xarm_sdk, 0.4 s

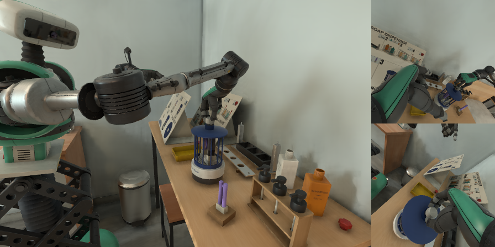R 582 -260 239, 0 0 -100, 8 100 0, 23, tips 17 28 124, 24 65 125, 6 66 124, -10 41 57, -22 41 52. L 487 51 352, 5 -93 -37, -100 -5 -2, 72, tips 15 12 123, 15 -106 124, 6 -44 74, -10 -40 67, -21 -39 60. Camera 211 -812 442, 42 85 -31, 90 -44 0
right.set_servo_cartesian([582.5, -259.5, 238.6, 179.9, -0.2, 175.1])
right.set_gripper_position(201)
right.move_thumb(16.5, 27.7, 124.0)
right.move_index(23.7, 64.8, 124.9)
right.move_middle(6.4, 66.2, 124.5)
right.move_ring(-9.8, 40.9, 57.3)
right.move_little(-21.6, 40.9, 51.5)
left.set_servo_cartesian([486.8, 50.9, 351.6, -177.5, -68.5, -89.6])
left.set_gripper_position(636)
left.move_thumb(15.1, 12.3, 123.0)
left.move_index(15.4, -105.5, 123.8)
left.move_middle(5.8, -43.6, 74.2)
left.move_ring(-10.2, -39.7, 66.9)
left.move_little(-21.0, -38.9, 60.1)

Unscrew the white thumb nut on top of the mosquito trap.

right.set_servo_cartesian([582.7, -259.6, 237.7, 180.3, -0.3, 149.6])
right.set_gripper_position(249)
right.move_thumb(16.2, 24.8, 124.3)
right.move_index(23.9, 68.3, 125.0)
right.move_middle(6.4, 69.2, 124.6)
right.move_ring(-9.8, 39.9, 58.5)
right.move_little(-21.4, 40.6, 53.1)
left.set_servo_cartesian([486.9, 50.7, 351.6, -177.5, -68.6, -89.7])
left.set_gripper_position(635)
left.move_thumb(15.0, 12.0, 123.1)
left.move_index(15.4, -105.6, 124.0)
left.move_middle(5.8, -43.4, 74.6)
left.move_ring(-10.2, -39.6, 66.6)
left.move_little(-21.3, -38.8, 60.6)
